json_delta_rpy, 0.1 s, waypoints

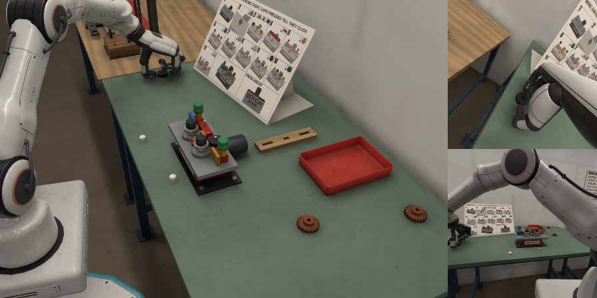R 445 665 -2, 0 0 -100, 98 18 0, 27, tips 23 32 155, 23 100 156, 8 61 105, -14 57 93, -30 56 85. Base. Camera 358 -676 755, 17 75 -64, 98 -22 0

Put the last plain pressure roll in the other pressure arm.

{"arm": {"position": {"x": -0.2, "y": 0.3, "z": -1.5}, "rotation": {"roll": 0.0, "pitch": 0.1, "yaw": -0.3}, "grip": 0.13, "thumb": {"thumb_x": 1.0, "thumb_y": 7.8, "thumb_z": 0.0}, "index": {"index_x": 0.0, "index_y": -3.9, "index_z": 0.9}, "middle": {"middle_x": 0.0, "middle_y": 0.0, "middle_z": 0.1}, "ring": {"ring_x": 0.0, "ring_y": 0.2, "ring_z": -0.2}, "little": {"little_x": 0.6, "little_y": 0.0, "little_z": -0.4}}, "base": {"forward": -0.1, "left": 0.3, "turn_left": 0.0}}
